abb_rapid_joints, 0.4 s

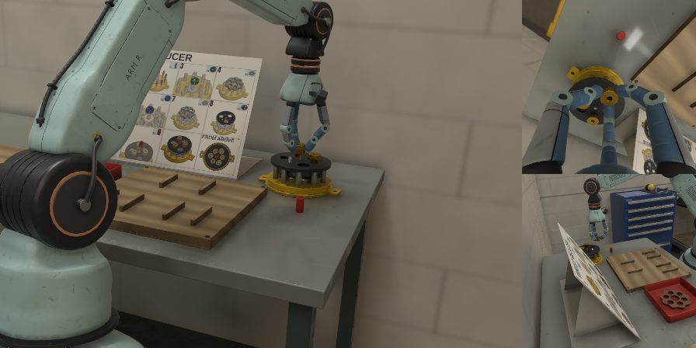R joints 41 24 76 7 72 -120, 416 -352 118, -1 -1 -100, 22 98 -1, 22, tips 0 -19 146, 17 9 146, -16 9 146. Torso joints 154. Base. Camera -703 -244 409, 95 -3 -31, -1 -100 6
MoveAbsJ [41.0,23.9,76.0,7.3,71.6,-120.0], vmax, fine, tool0;
g_MoveTo 22.2;
Set_thumb [0.0,-18.9,145.7];
Set_index [17.3,9.5,145.7];
Set_middle [-16.1,9.4,146.1];
Set_torso [153.5];
Set_base [0.0,0.0,0.0];

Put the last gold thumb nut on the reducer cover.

MoveAbsJ [37.5,27.7,67.3,7.1,75.7,-156.0], vmax, fine, tool0;
g_MoveTo 7.3;
Set_thumb [0.0,-8.3,141.0];
Set_index [2.2,1.6,137.8];
Set_middle [-0.4,1.2,138.1];
Set_base [-0.2,-0.1,0.0];
